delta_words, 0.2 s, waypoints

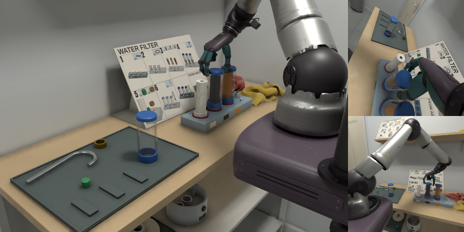R 152 299 1114, 0 100 1, -92 0 -40, 67, tips 15 6 124, 24 88 126, 6 88 125, -10 40 66, -22 39 60. Base. Camera 484, 0 39 92, 100 0 0

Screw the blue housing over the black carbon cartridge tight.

R down 1 tipnear 1 cw 1 close 6t500504500i500496500m500496500r500500500l500500499
